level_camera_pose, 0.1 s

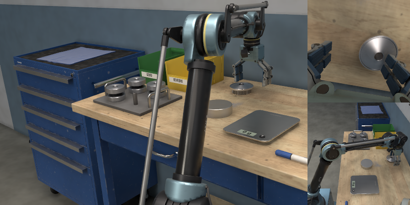R 357 523 1636, 0 100 -1, -70 1 72, 120. Camera 570, -3 33 94, 100 9 0
R589631659500600499430501572120

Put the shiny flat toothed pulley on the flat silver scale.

R581631664500600500430500571120
